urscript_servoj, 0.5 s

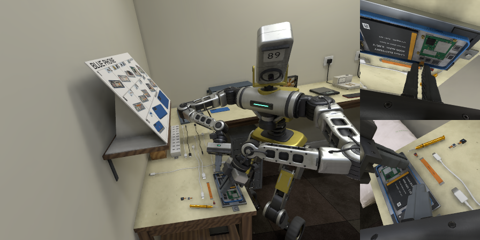R joints 81 38 -97 129 -153 64 75, 442 -18 56, 67 41 -62, 52 -85 0, 0. L joints 81 38 -87 109 61 -62 -141, 501 59 38, 44 -32 -84, 59 81 0, 8. Torso joints 325. Base. Camera 899 425 612, -51 -75 -41, -77 62 -17
servoj([1.4166, 0.6595, -1.6999, 2.2514, -2.6777, 1.1199, 1.3167]) # right
rq_move(255) # right
servoj([1.4060, 0.6654, -1.5247, 1.8949, 1.0729, -1.0903, -2.4557]) # left
rq_move(237) # left
set_torso([0.325])
set_base([0.000, 0.000, 0.0000])

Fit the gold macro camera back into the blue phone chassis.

servoj([1.4169, 0.6588, -1.7001, 2.2514, -2.6777, 1.1210, 1.3168]) # right
servoj([1.3973, 0.6765, -1.5276, 1.9024, 1.0732, -1.0795, -2.4636]) # left
set_base([0.000, 0.000, -0.0001])
